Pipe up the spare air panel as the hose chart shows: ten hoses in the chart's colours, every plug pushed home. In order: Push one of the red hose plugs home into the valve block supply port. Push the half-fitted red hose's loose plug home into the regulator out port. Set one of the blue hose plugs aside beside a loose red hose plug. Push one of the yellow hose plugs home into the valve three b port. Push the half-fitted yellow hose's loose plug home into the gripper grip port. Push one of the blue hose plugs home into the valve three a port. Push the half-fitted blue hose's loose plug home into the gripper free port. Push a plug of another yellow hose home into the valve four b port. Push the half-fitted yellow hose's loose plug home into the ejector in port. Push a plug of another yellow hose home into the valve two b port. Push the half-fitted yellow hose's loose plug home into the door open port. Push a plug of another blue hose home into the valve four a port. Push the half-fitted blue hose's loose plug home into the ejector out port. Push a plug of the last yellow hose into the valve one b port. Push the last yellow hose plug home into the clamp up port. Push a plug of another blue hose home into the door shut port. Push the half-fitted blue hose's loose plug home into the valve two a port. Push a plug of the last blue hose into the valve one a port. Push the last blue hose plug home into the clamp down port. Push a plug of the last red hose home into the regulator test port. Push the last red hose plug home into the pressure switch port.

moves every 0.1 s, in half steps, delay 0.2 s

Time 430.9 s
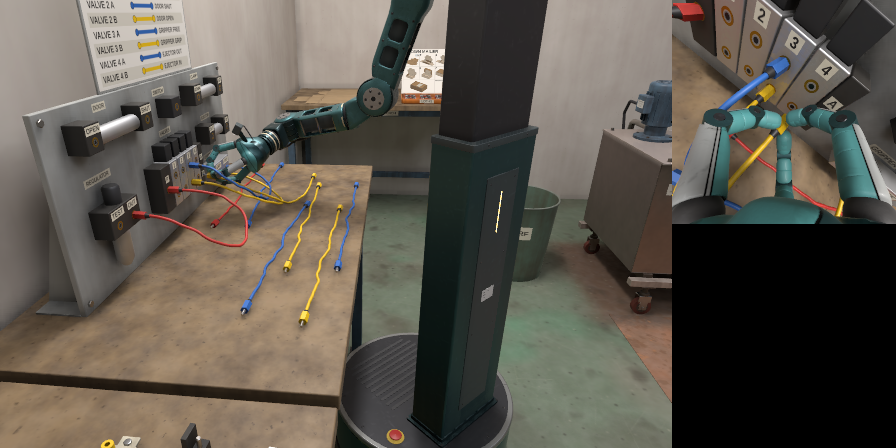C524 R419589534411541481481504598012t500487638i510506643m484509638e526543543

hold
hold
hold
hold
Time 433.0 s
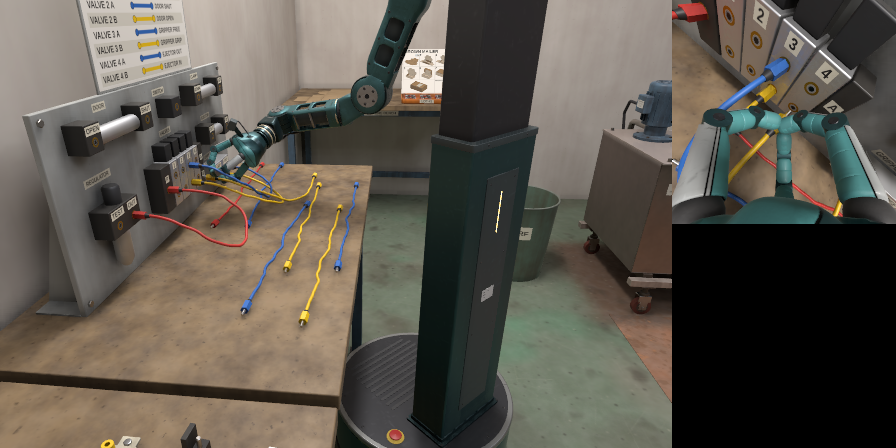C524 R419589534417550475476508597005t500487637i501500637m484509638e522542544

R493500501
R495500502
R496500500
hold
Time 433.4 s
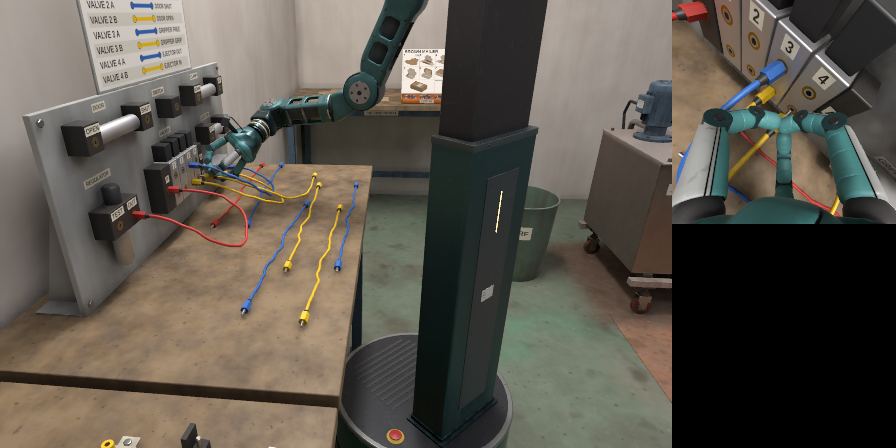C524 R417588535422556472473510596005t500487637i501500637m484509638e518540546

hold
hold
R497502501
R496502500
hold
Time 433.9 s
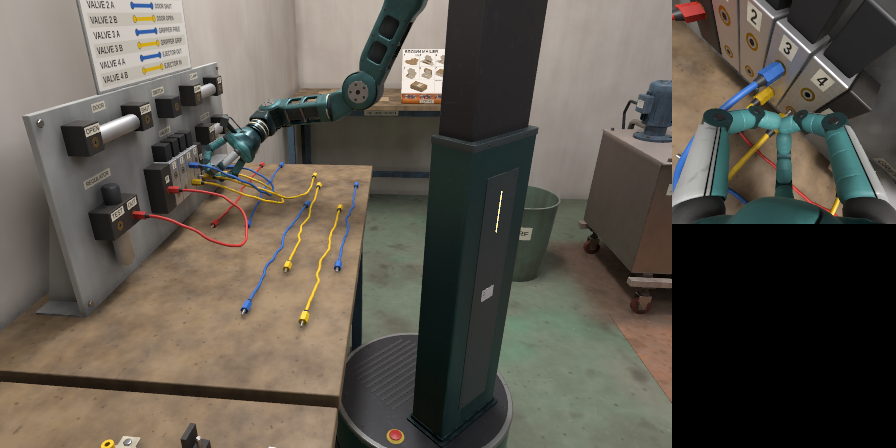C524 R417588535422555472473510596005t500487637i501500637m484509638e517540546

hold
hold
R499500502
hold
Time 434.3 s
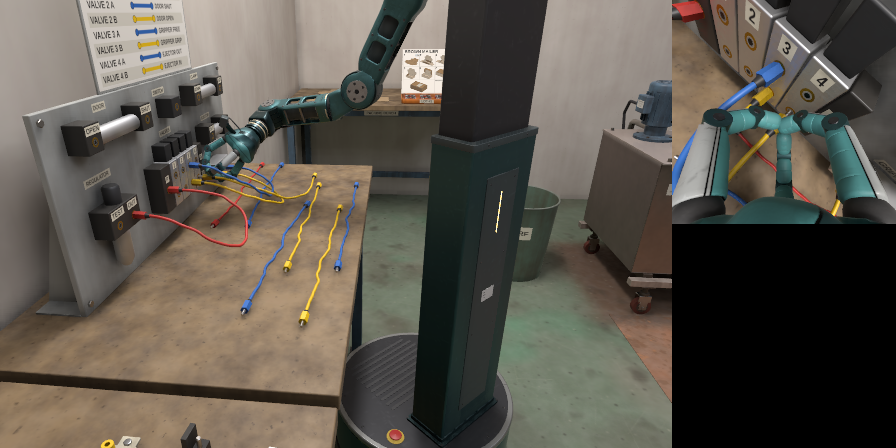C524 R416589535422555472473510596005t500487637i501500637m484509638e516540546

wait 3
R498502499
R497504501
hold
hold
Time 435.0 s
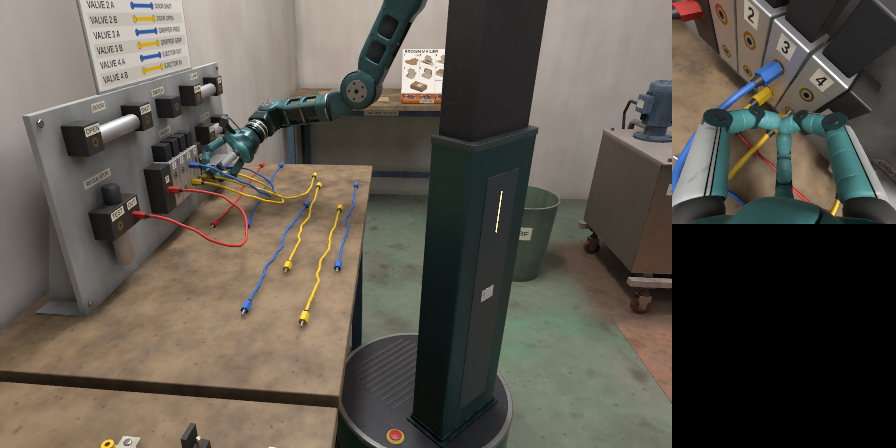C524 R416589535422555472473510596005t500487637i501500637m484509638e516539547

hold
R498500499
R498502499
R497502501
hold
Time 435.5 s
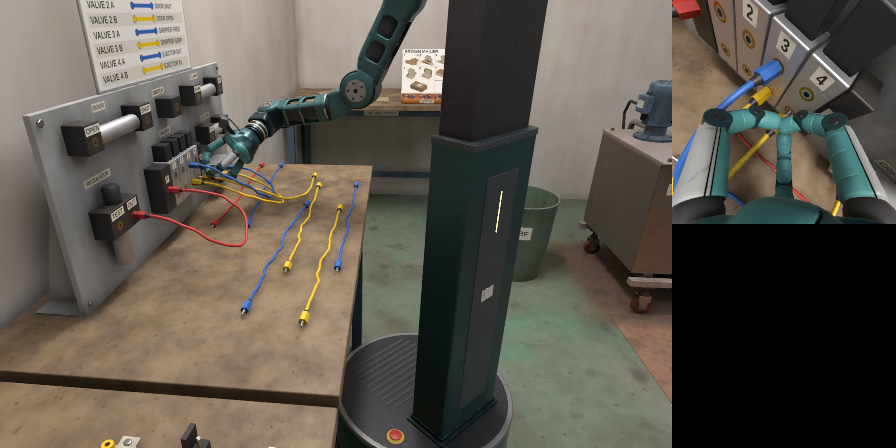C524 R416589535422555472473510596005t500487637i501500637m484509638e516539547

hold
hold
hold
R497500501
R496500500
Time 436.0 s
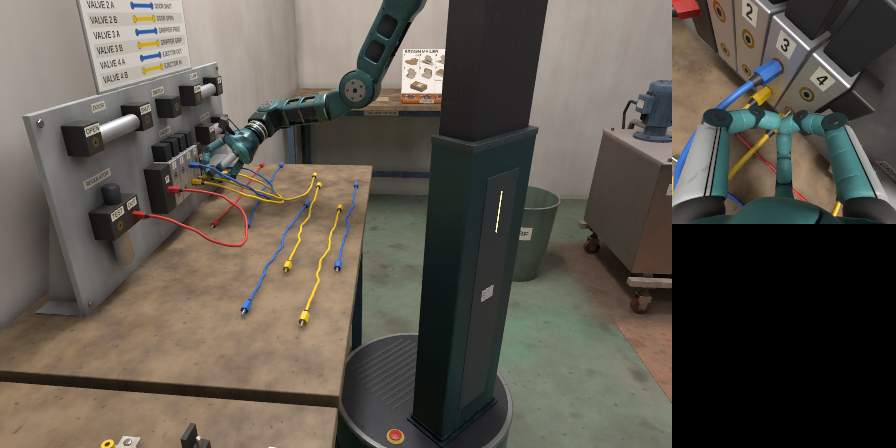C524 R416589535422555472473510596005t500487637i501500636m484509638e515539547

R494500500
R493500501i495497495m509495494
Rt500507495i494496494m510494493
R496500500
hold
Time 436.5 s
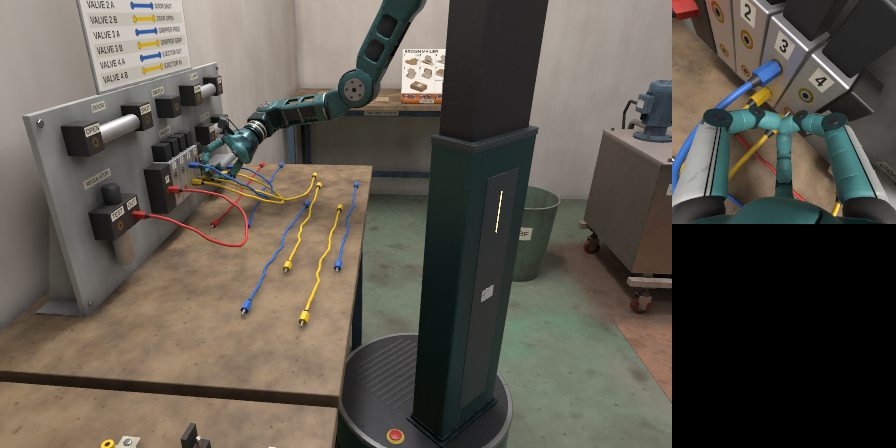C524 R415589535421555472473510596001t500488637i500500636m488507636e515539547

Rt500502500i500500501m500500502
Rt500505500m503498502
hold
Rt500507499m505497500
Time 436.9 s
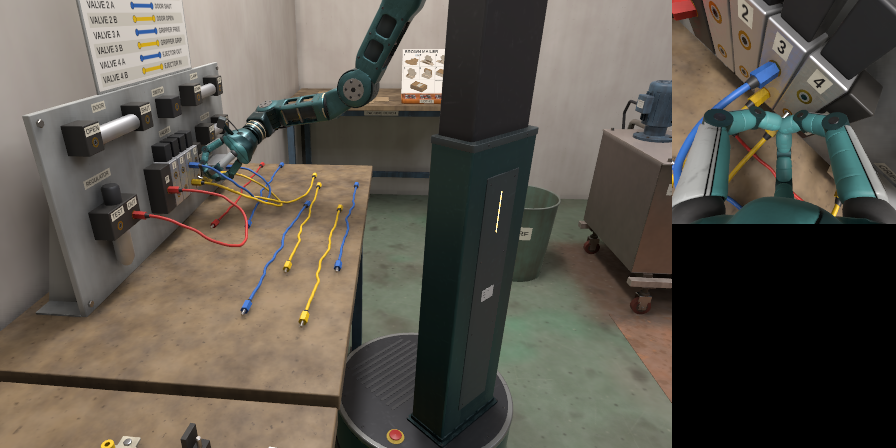C524 R415589535422555472473510596001t500488637i501501637m489507636e514539547

Rt500508498i498499498m506497499
Rt500503497i502501498m504498498
Rt500497496i508505497m498501498
Rt500489497i514508497m493504498
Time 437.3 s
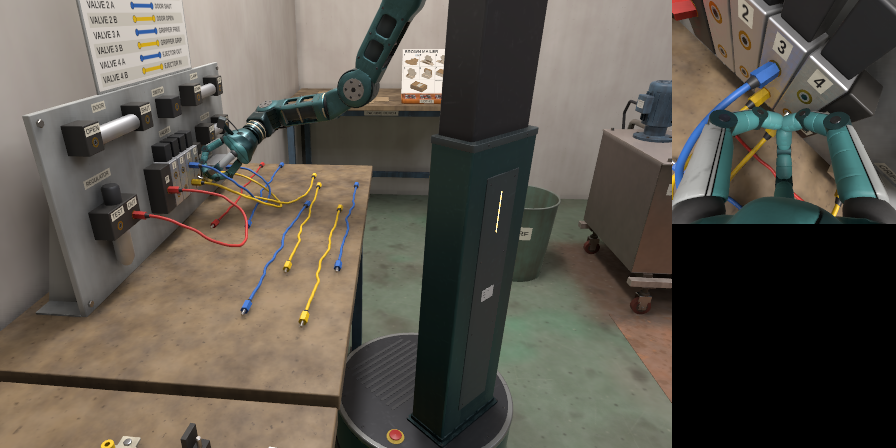C524 R415589535422555472473510596000t500491640i504502639m491505639e514539547

Rt500487498i516509498m492505499
R497498501t500488498i516509500
Rt500492498i514508502
Rt500496499i513508504
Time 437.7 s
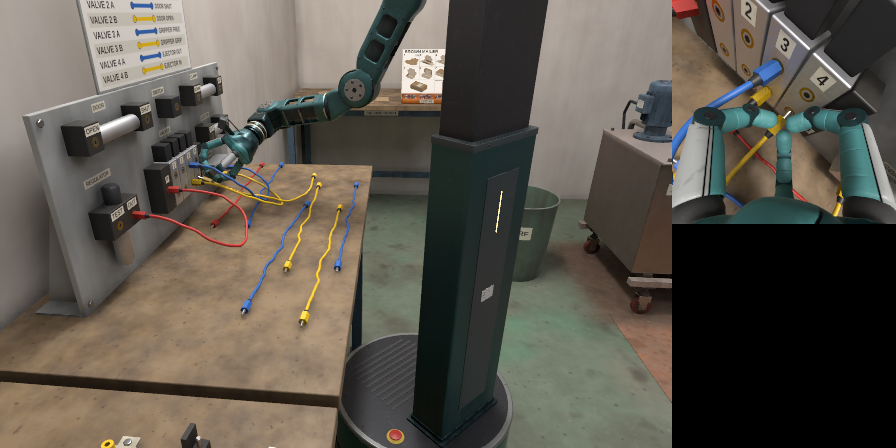C524 R415590535422556472473510596017t500480636i512507632m485509636e515539547

Ri512507506
Rt500500501i512507507
Rt500502502i511507508
Rt500503502i511507508
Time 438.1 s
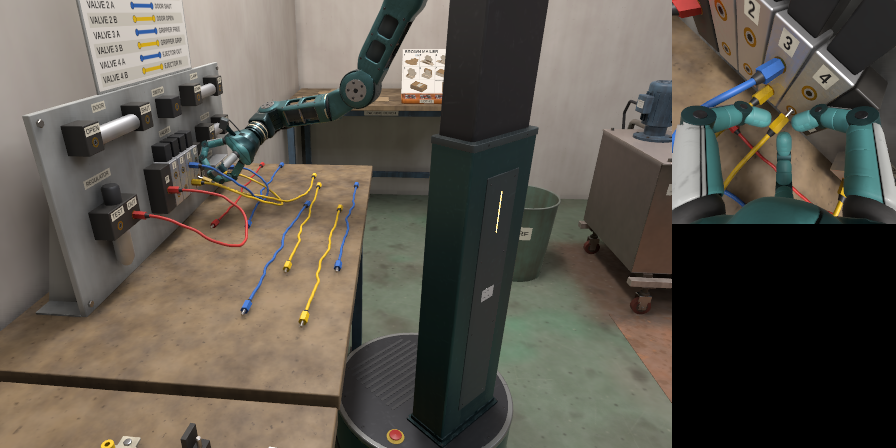C524 R416590535422555472473510596025t500475634i516509631m483510637e515539547

Rt500503502i511506508
Ri511506508
Rt500502501
hold
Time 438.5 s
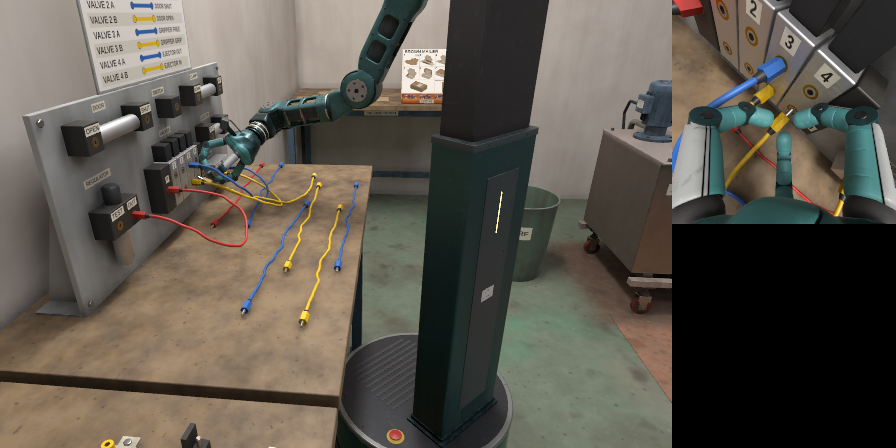C524 R416590535421555472473510596024t500479636i517510635m483510637e516539547

Rt500502500i510506505
hold
Ri509505505
hold
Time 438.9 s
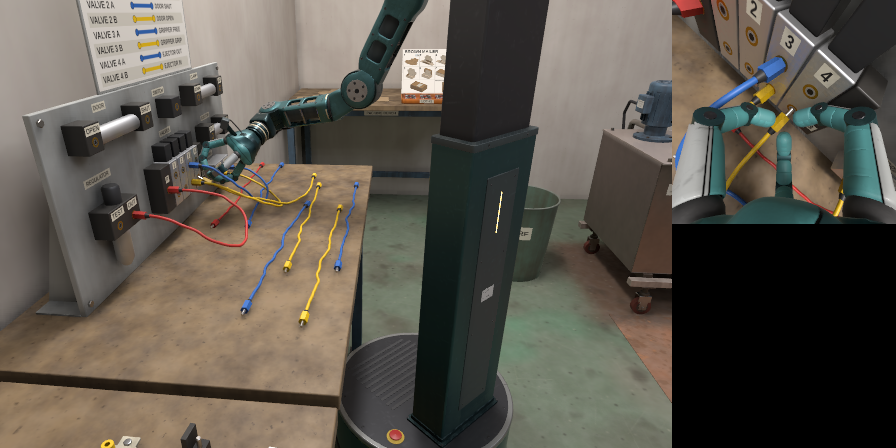C524 R416590535421555472473510596023t500480637i518510637m483510637e516539547

R486496503
R490496502t500500499i509505504
R495498502497500501500
R502500501493504501500
R508504501490508502500t500499500i508504503
R511508500487508505500i505503501
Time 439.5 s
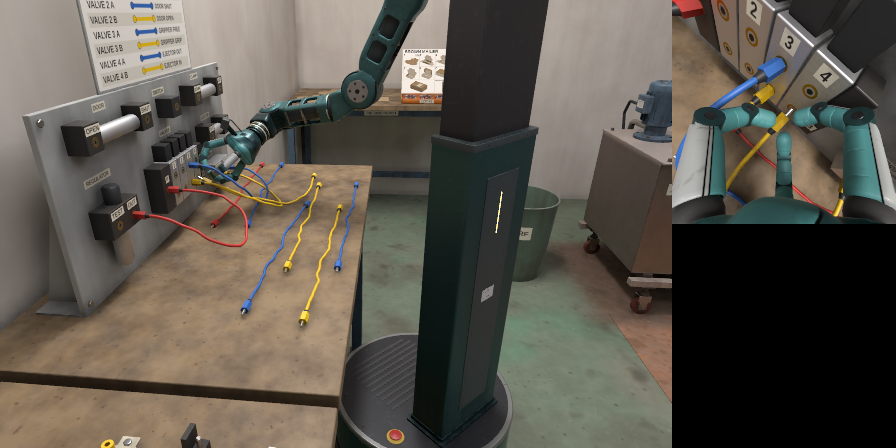C524 R417590535421554472473510596023t500481636i518510638m483510637e516540546

R513512499486508507500i501501500
R514516497489508506500i494497497
R512516496490508504500i493496496
R507514499492506503500
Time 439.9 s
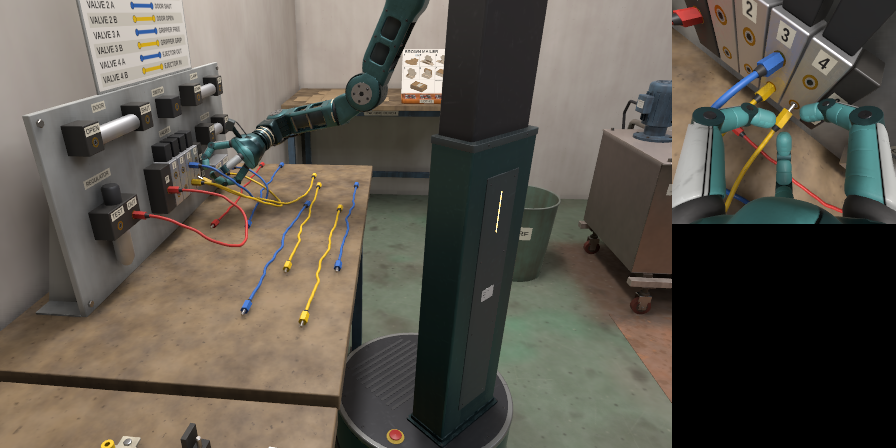C524 R419591535417549472479518596029t500481636i525514641m483510637e520541546

R506510500495504502500i496498498
R504508500497502503500
Rt500500501
hold
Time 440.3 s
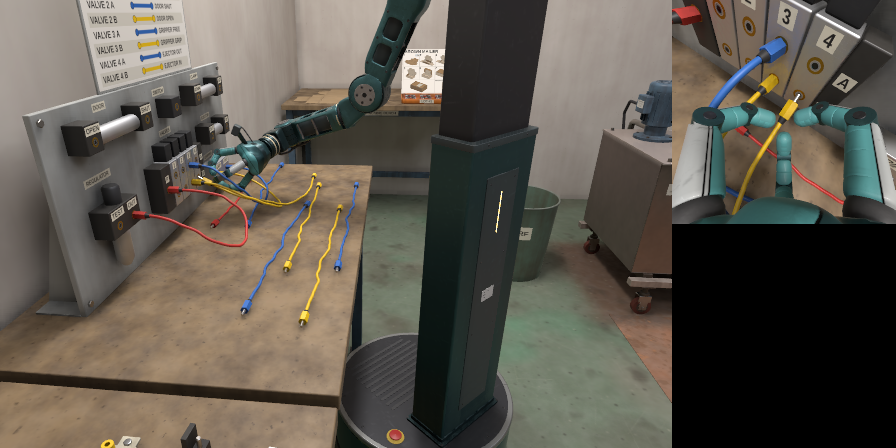C524 R420594534415545473483524596024t500480636i518511637m483510637e521542546

R500500500
hold
hold
R498502499
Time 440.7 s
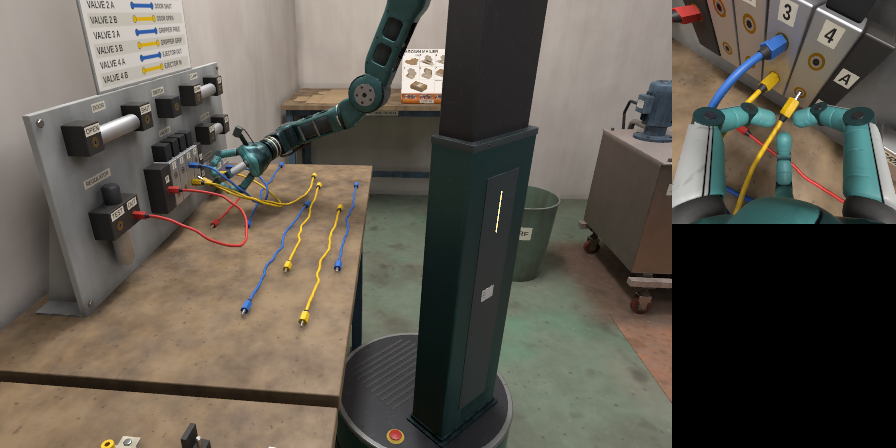C524 R421595534414544473483524596023t500480637i517510637m483510637e521542546

R498506499t500500499
R496510498
R494510498
R496506498
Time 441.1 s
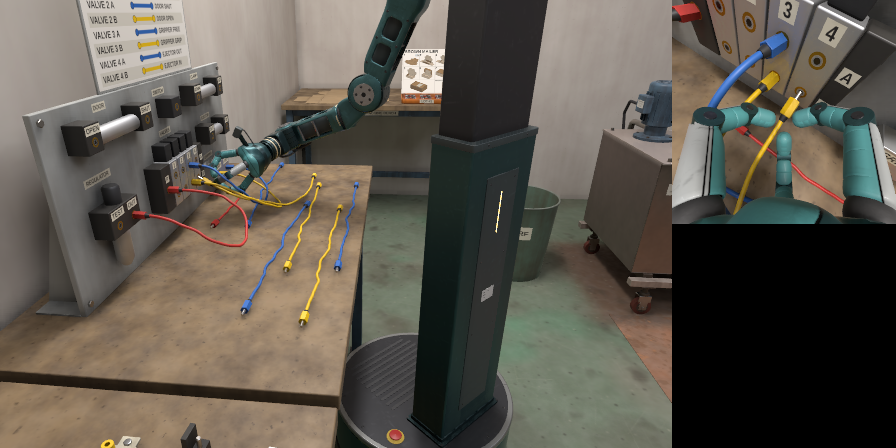C524 R421595534414544473483524595023t500480637i517510637m483510637e520541546

R497506501
hold
hold
hold
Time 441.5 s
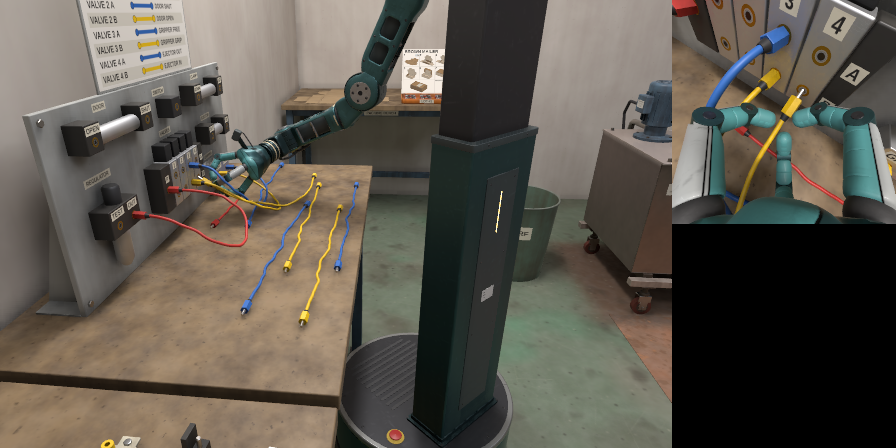C524 R420597534414544473482524595023t500480636i517510637m483510637e518540546

hold
R500500500t500505501i495497500m505497500
hold
Rt500505500
R499498502t500501498i497498498m503498498
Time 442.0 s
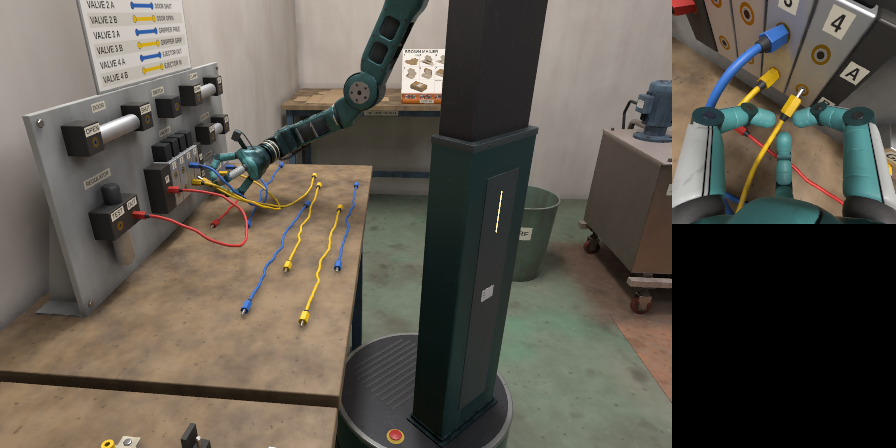C524 R420597534414544473483524595021t500481636i516509637m484509637e518540547

Rt500507495i491495493m509495493
R500500500t500501500i498499499m502499499
Rt500504498i494496496m506496496
Rt500498502i503502503m497502503
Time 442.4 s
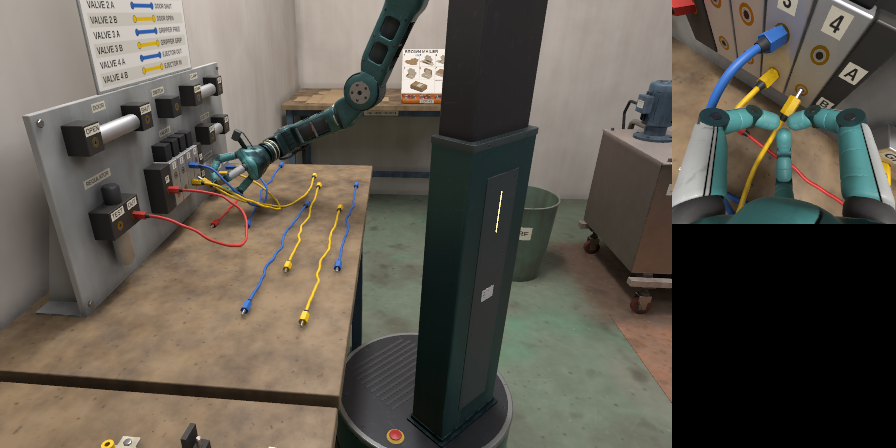C524 R420597534414544473483524595008t500486635i510506635m490506635e518540547

Rt500499502
Rt500498503
hold
hold
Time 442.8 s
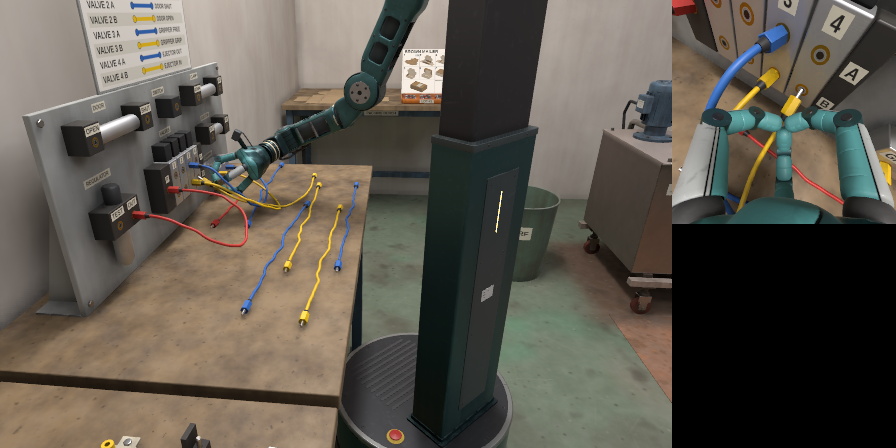C524 R420597534414544473483524595006t500488635i510506635m491505635e518540547

Rt500494501i504502501m496503501
hold
Rt500494500
Ri502501500m498501500
Rt500498499
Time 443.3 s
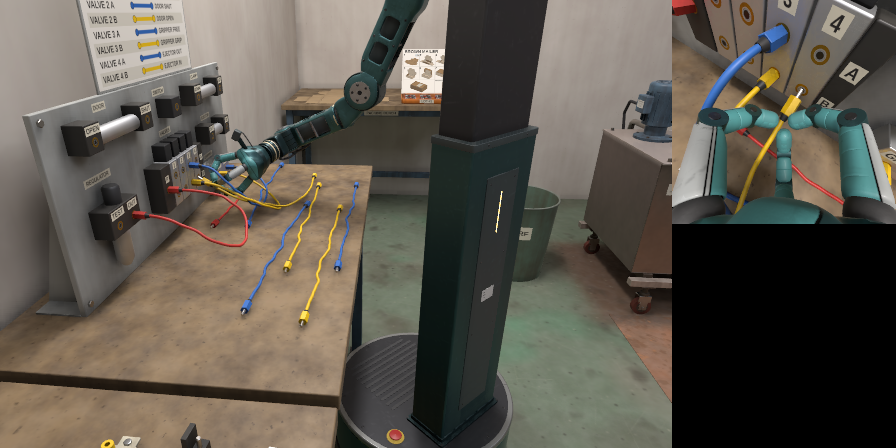C524 R420597534414544473483524595016t500483638i513508637m487508637e518540547

Rt500499499
R500502500t500500499
R503504499t500501500
R503506497
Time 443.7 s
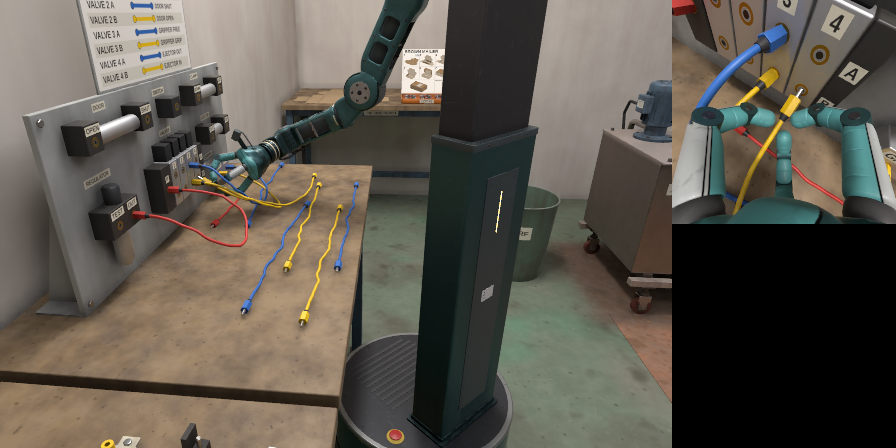C524 R420597534414544473483524595020t500480637i515509637m485509637e518540547

R503508497t500502500
R501506498
hold
Rt500501500
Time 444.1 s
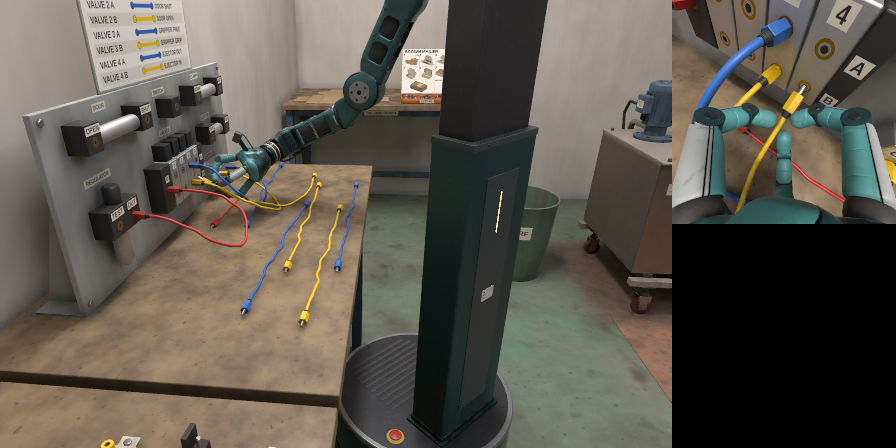C524 R420598534414544473483524595019t500482636i515509637m485509637e518540547

hold
hold
Rt500502500i498499500m502499500
Ri498499499m502499499
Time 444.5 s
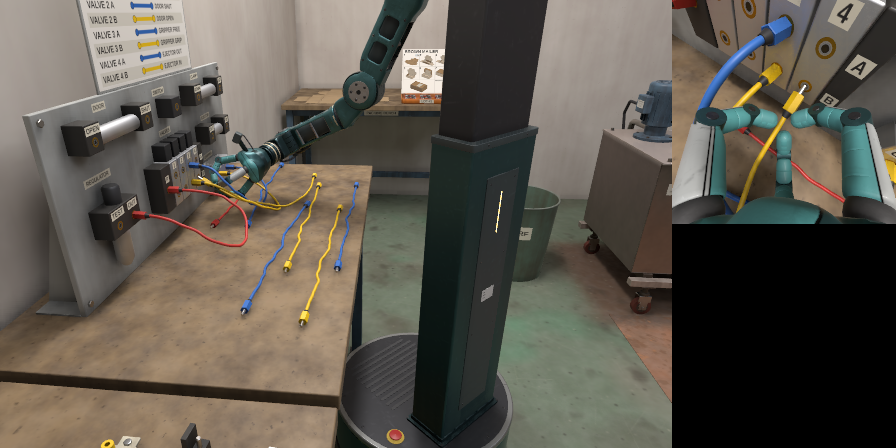C524 R420598534414544473483524595018t500483636i515509637m485509637e518540547

Rt500507496i490494493m510494493
Rt500503500i497498500m503498500
Rt500505497i493496496m507496496
Rt500499502i502501503m498501503
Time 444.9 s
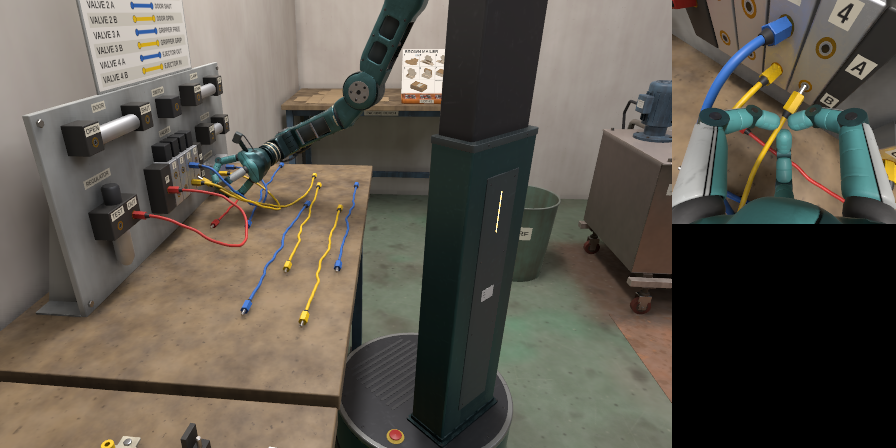C524 R420598534414544473483524595007t500487634i510506634m490506634e518540547

hold
Rt500498502m497502503
hold
hold
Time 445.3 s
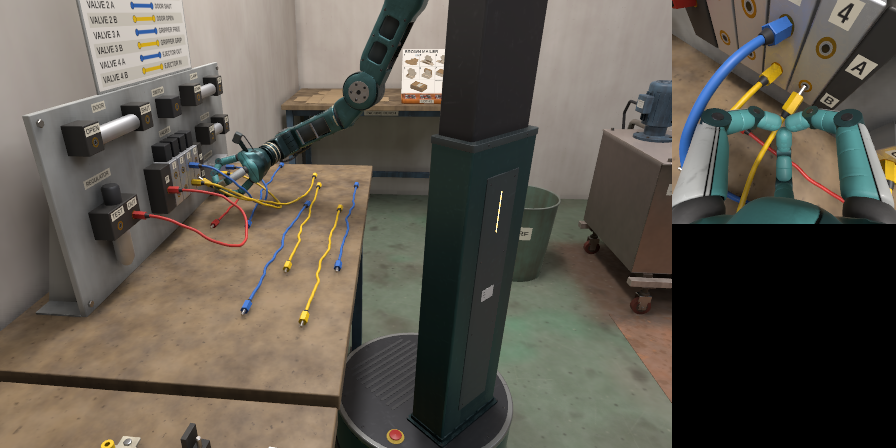C524 R420598534414544473483524596007t500487636i510506635m490506636e518540547

hold
hold
hold
hold
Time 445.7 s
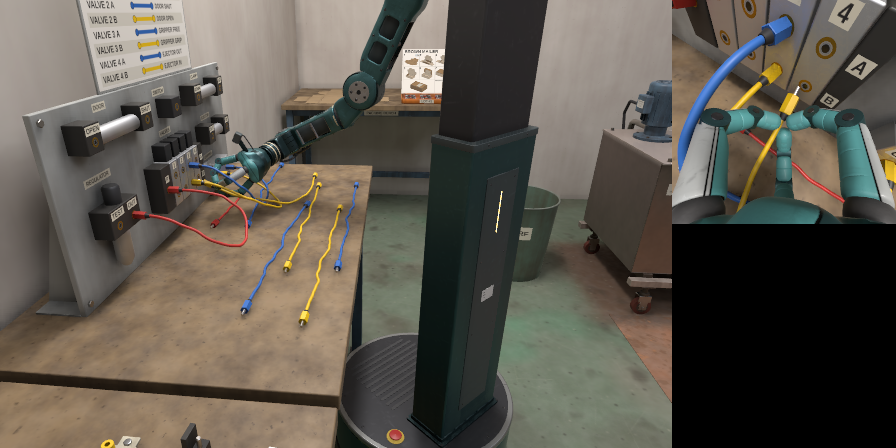C524 R420598534414544473483524596009t500487636i511506636m489507637e518540547

hold
hold
hold
hold
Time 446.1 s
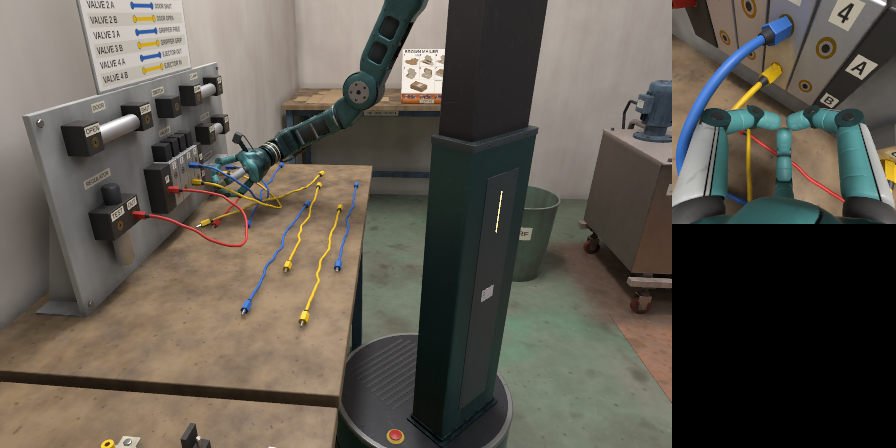C524 R420598534414544473483524596009t500487636i511506636m489507637e518540547

Rt500495500i505503501m496502500
R503500499t500490500i510506501m491505500
Rt500490500m491505500
Rt500491500
Rt500494500i503502500
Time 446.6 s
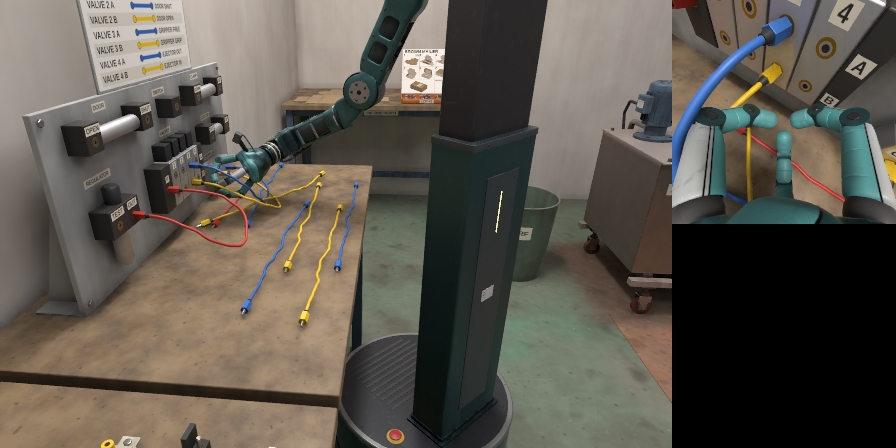C524 R420598534414544473483524596022t500480636i516510637m484509637e518540547

hold
hold
hold
hold
R503500499t500500501
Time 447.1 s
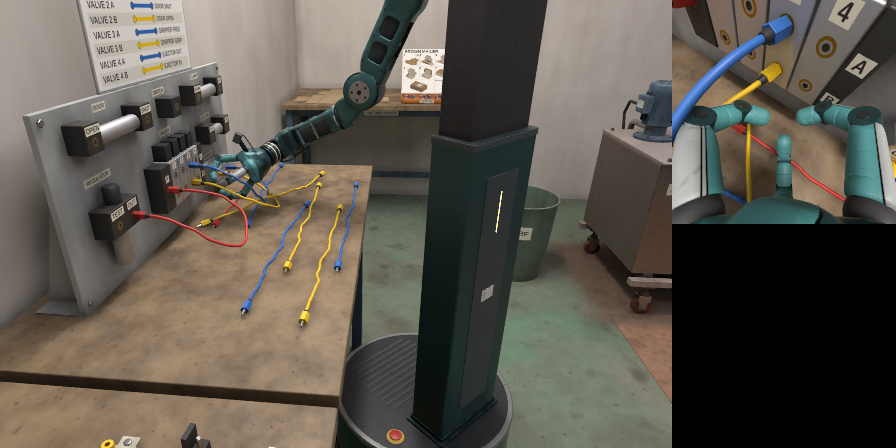C524 R420598534414544473483524596033t500474636i521512637m479512637e518540547

R505500498
R509498499
R509498499t500500501
R507500499
R506498500
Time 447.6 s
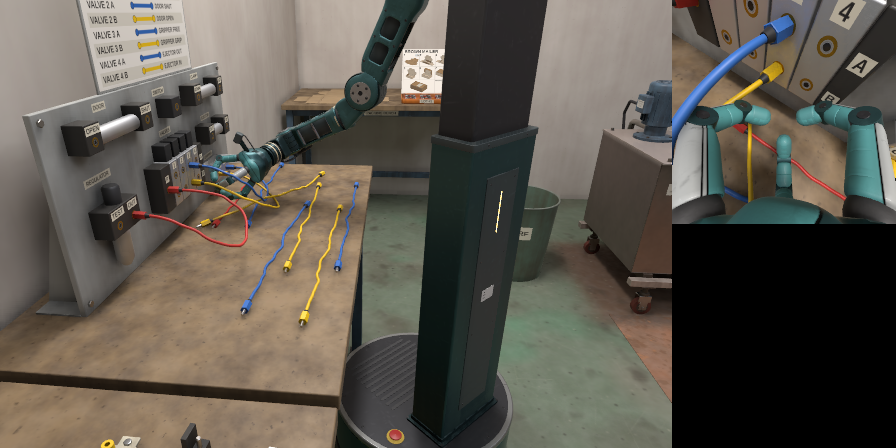C524 R421598534414544473483524596033t500474637i521512637m479512637e519541546

R508496501t500501500
R510494502
R511492505
R515492506
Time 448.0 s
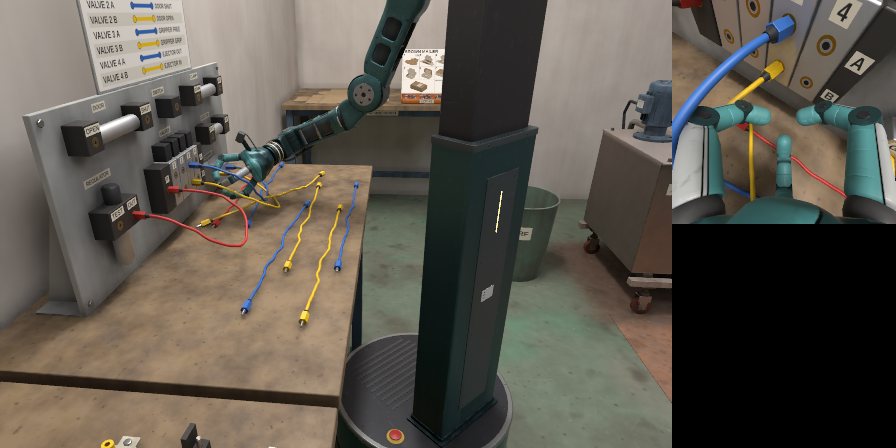C524 R422598534414544473483524596032t500475637i521512637m479512637e521541546

R517490507
R517488507499500502500
R517488507
R517486507t500499500
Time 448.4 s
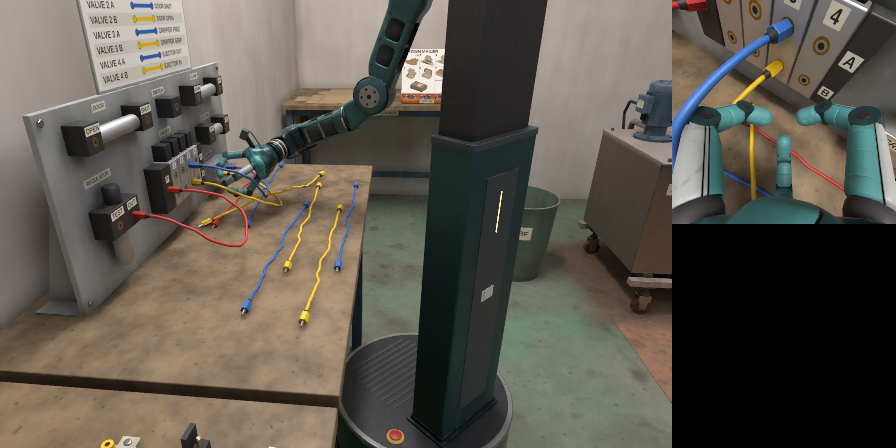C524 R425596535414544473483524596032t500476637i521512637m479512637e525543545

R517488507500500500500t500499499
R514488508
R515490506
R513492505t500499500
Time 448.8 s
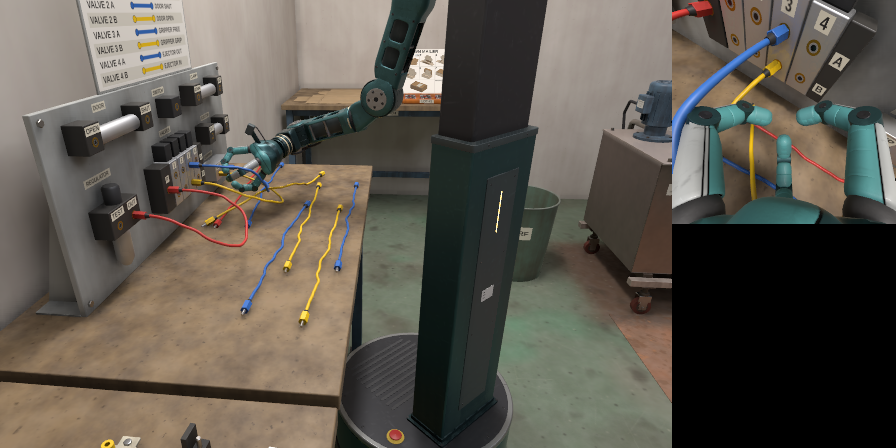C524 R428593537414544474483524596032t500476637i521512637m479512637e529544544

R509494504
R506496502
Rt500498501
hold
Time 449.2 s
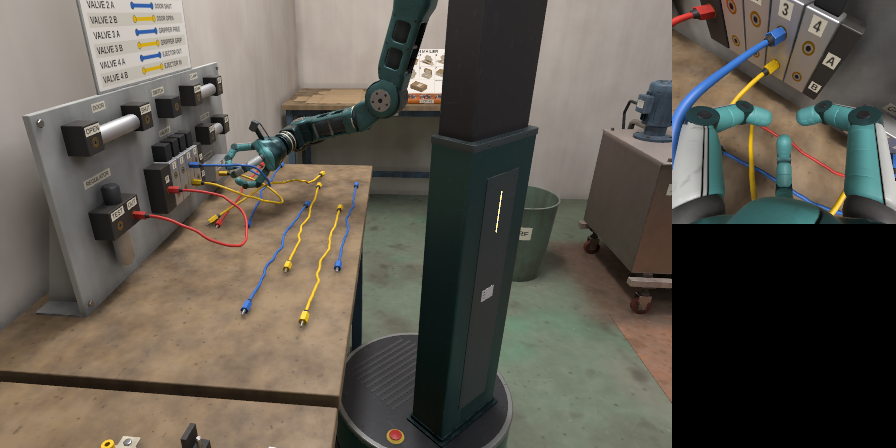C524 R431592538414544474483524596032t500476636i521512637m479512637e532545543

hold
R503494499t500499500
R503482499e500484500
R503470499e500468500
R502464501e497460501
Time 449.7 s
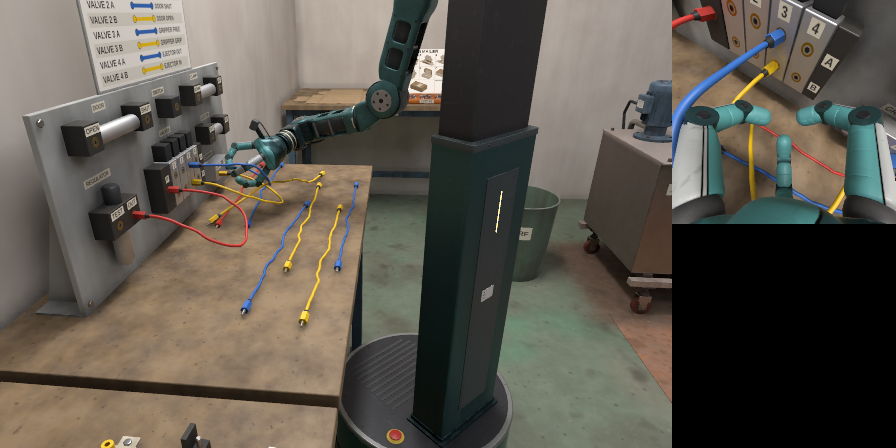C524 R431591538414544474483524596032t500475637i521512637m479512637e532545543

R503470499e499468502
R503482499t500500501e500482500
Rt500500501
hold
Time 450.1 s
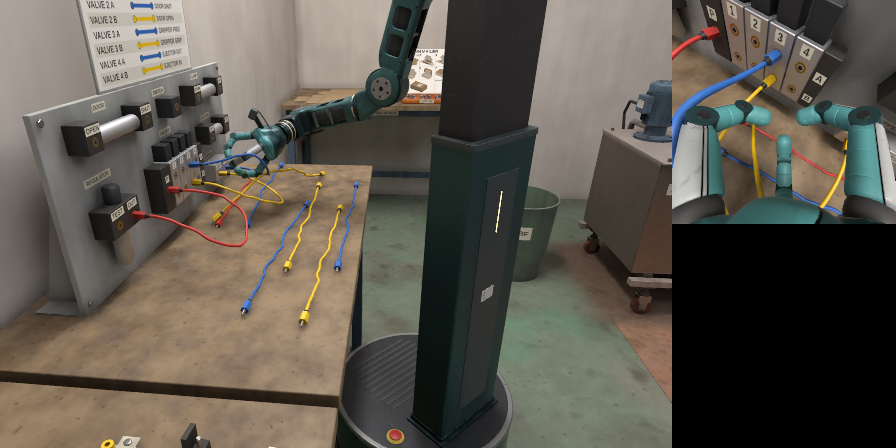C524 R431584538414544474483524596032t500475636i521512637m479512637e532538543

Rt500499500
hold
R504500502500500500500t500499499
R506502507502502496500
R511506515501506492500
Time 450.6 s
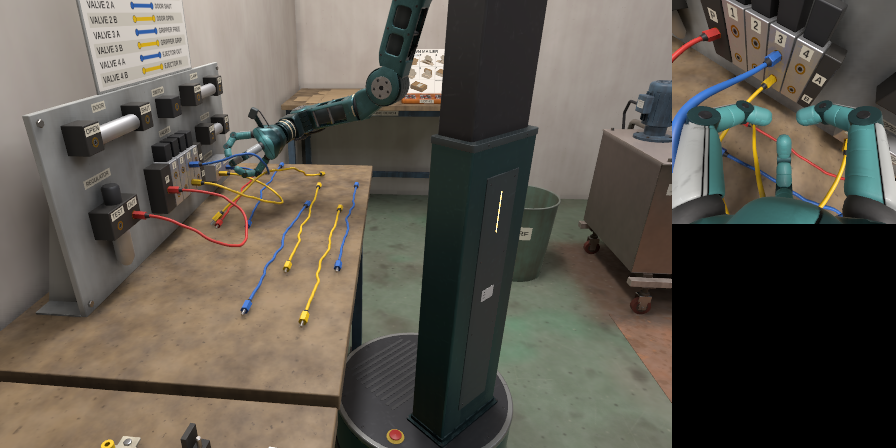C524 R431584538414544474483524596032t500476637i521512637m479512637e532537543

R515514526504514486500
R520520534505518483500
R524522542507522479500
R526522548507526479500
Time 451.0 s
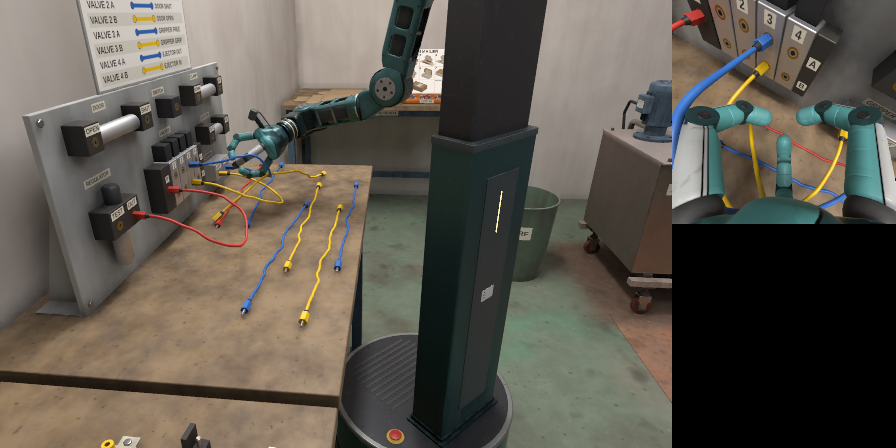C524 R433587542416552481492523597032t500476636i521512637m479512637e534538542

R528520548505530478500
R529518549505530478500
R530514547506530481500t500501501
R532510548505530483500
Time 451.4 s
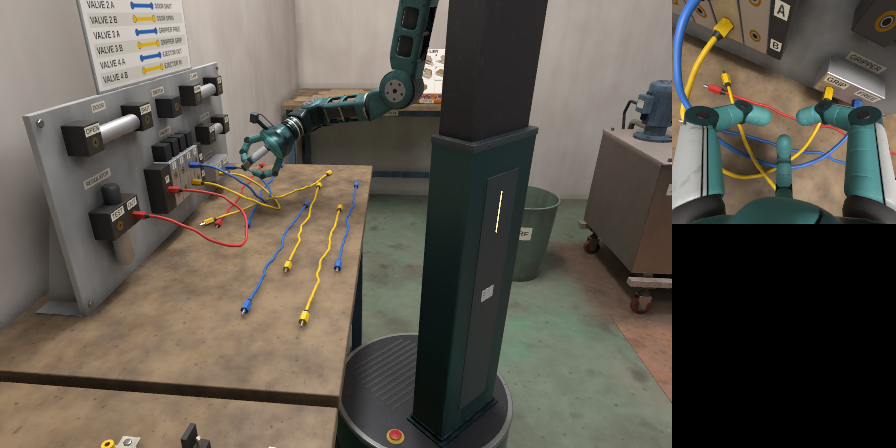C524 R439592553424565500515518597033t500475636i521512637m479512637e540539540

R535508547505532483500t500501500
R535506547504532484500
R535504547505532487500
R537504546505532487500
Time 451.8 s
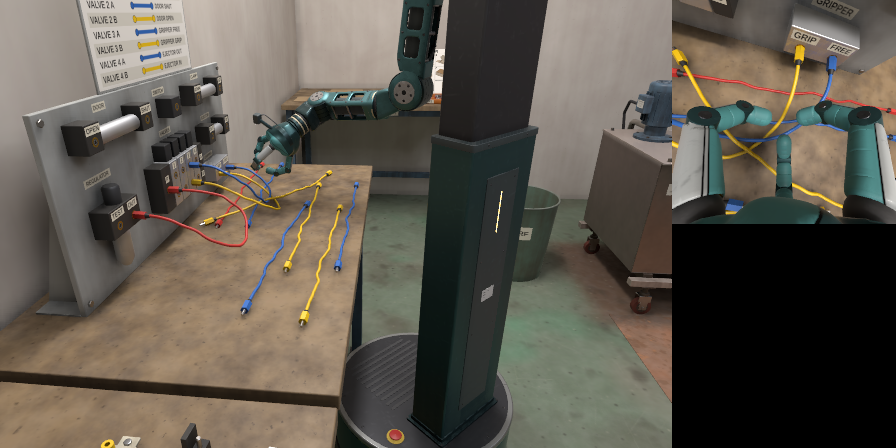C524 R447595564436574519539511591032t500476637i521512637m479512637e545539537

R537502546505532487500
R538502544505532487500
R538504544506532485500
R537506541506532485500
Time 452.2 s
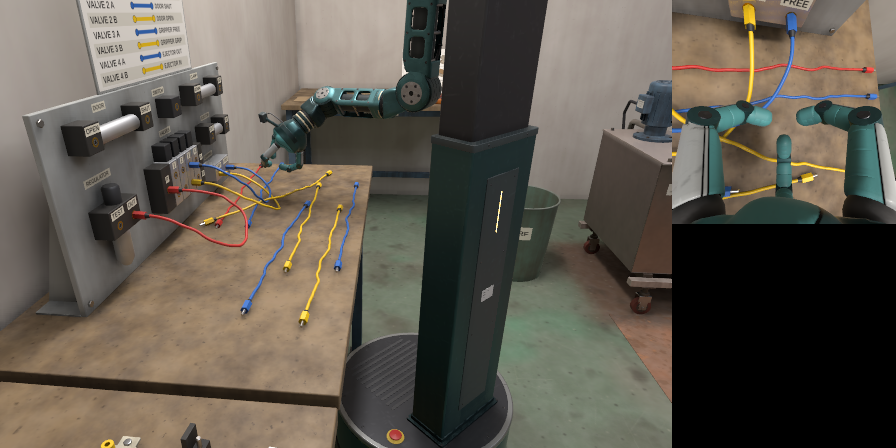C524 R455596575450579535561503579032t500476636i521512637m479512637e550539535

R537508541506530485500
R538508540506530485500
R538508540507530488500
R536506539507530488500
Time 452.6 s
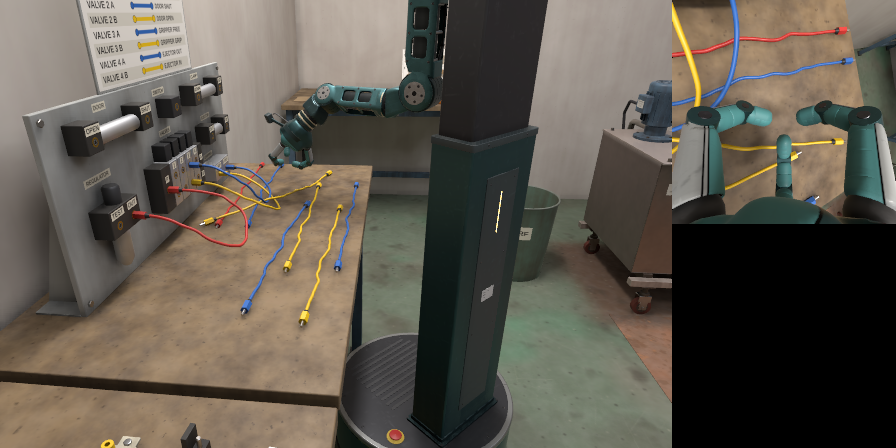C524 R464597585469582548577493563032t500476636i521512637m479512637e551539534

R536506539507530488500
R535506536507530488500
R536508534505528487500
R534508534505528487500
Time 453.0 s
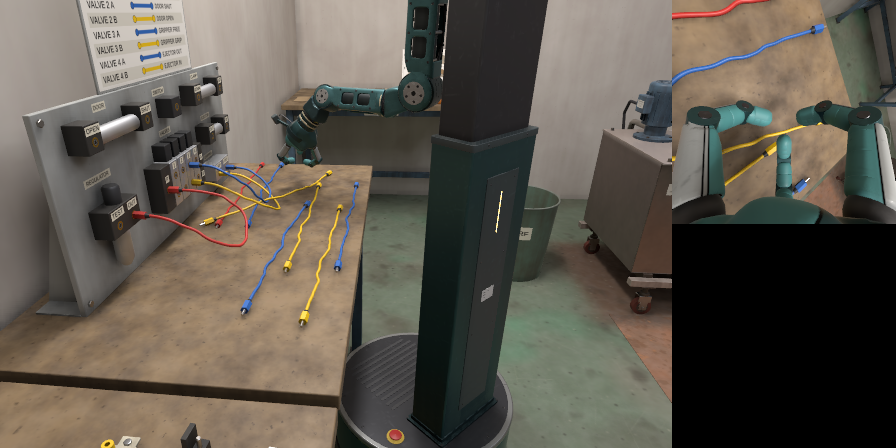C524 R472599594488581557588483544032t500476636i521512637m479512637e551539534

R533510535507528488500
R534512534507528488500
R530516532506524490500
R524520532508520492500
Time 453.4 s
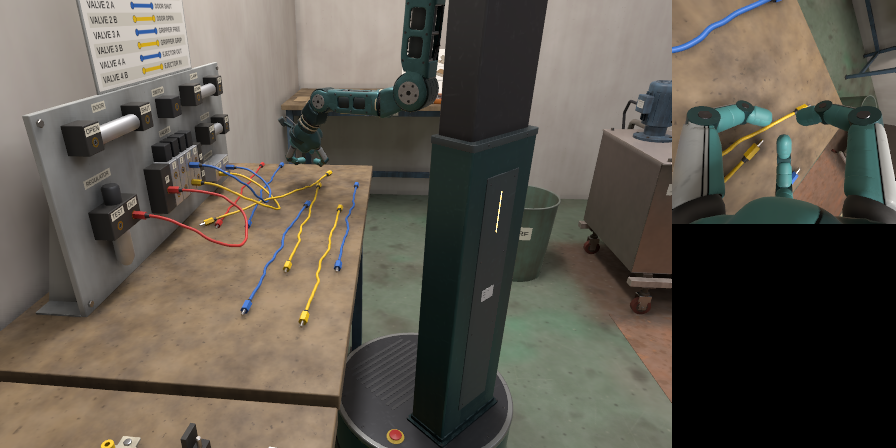C524 R481601602508579561593473523032t500476636i521512637m479512637e548539535

R519524527506514496500
R513524521503508497500
R510520513501504498500
R506514507
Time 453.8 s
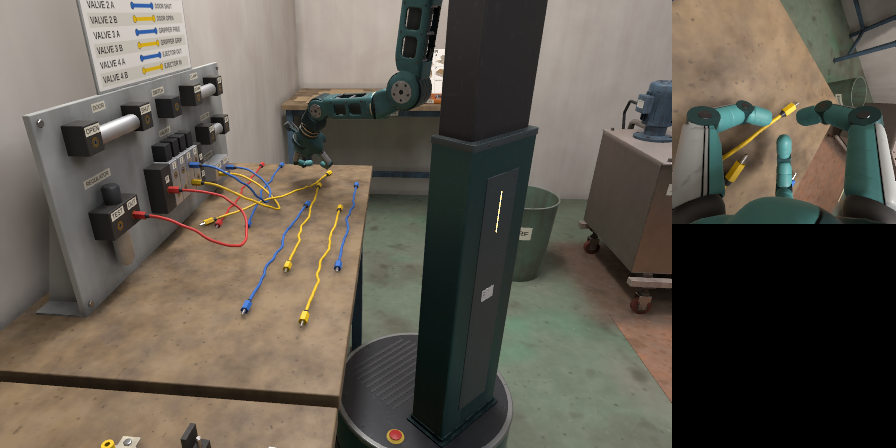C524 R486605608520575563594468509032t500476636i521512637m479512637e544539538

R501508503
hold
hold
hold
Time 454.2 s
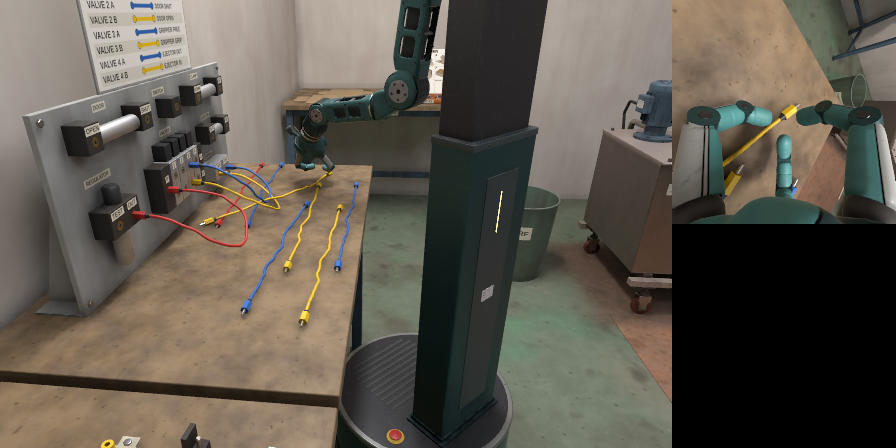C524 R487608609521575563594467508032t500476636i521512637m479512637e543539539

R510500508500508500500
R520504515500516500500
R526514522500520500500
R528524527500518500500
R519532521501512498500
